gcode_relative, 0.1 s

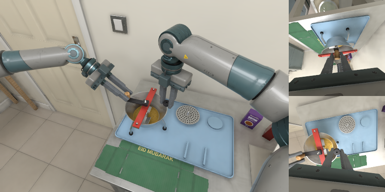R 616 -115 200, 0 0 -100, -34 -94 0, 27. L 617 56 179, -1 -78 -62, 100 -1 0, 26. Base. Camera 223 -172 666, 63 24 -74, 34 -94 -2

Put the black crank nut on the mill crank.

T1 G91 G1 X-0.4 Y9.7 Z3.4 A0.0 B-0.4 C5.9 S0.0
